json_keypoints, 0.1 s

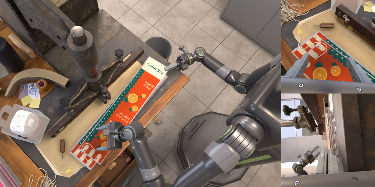R 530 25 774, 35 93 -1, 0 -2 -100, 1. L 498 544 872, 51 50 -70, 69 -72 0, 80. Camera 250 590 1970, 22 -28 -93, -74 -68 3
{"right": {"points": [487.6, -86.8, 775.9, 530.2, 25.5, 784.7, 530.3, 25.2, 763.9]}, "left": {"points": [436.0, 483.9, 956.0, 532.3, 507.5, 872.0, 463.0, 579.6, 872.4]}}

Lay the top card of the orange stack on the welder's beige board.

{"right": {"points": [488.6, -94.5, 775.6, 531.1, 17.9, 783.5, 531.2, 17.5, 763.5]}, "left": {"points": [436.1, 484.0, 955.8, 532.4, 507.7, 871.7, 463.1, 579.7, 872.1]}}
